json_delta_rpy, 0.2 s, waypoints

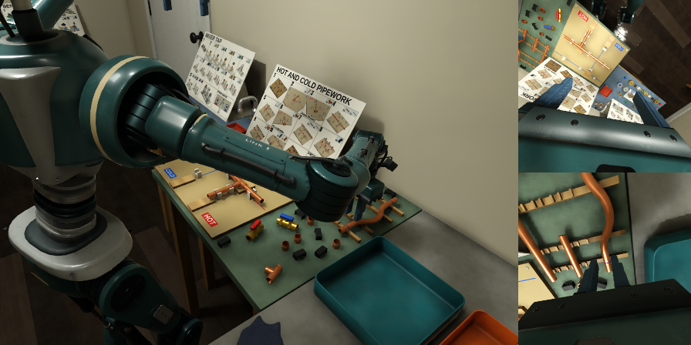R 424 -504 63, 0 0 -100, -40 -92 0, 24. L 417 1 511, 0 0 -100, 0 100 0, 110. Base. Camera -301 -658 683, 70 43 -58, 53 -85 1

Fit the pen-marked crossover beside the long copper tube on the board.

{"right": {"position": {"x": 1.0, "y": -1.7, "z": -11.0}, "rotation": {"roll": -0.1, "pitch": -0.1, "yaw": 0.1}}, "left": {"position": {"x": -0.1, "y": 0.0, "z": 0.0}}}
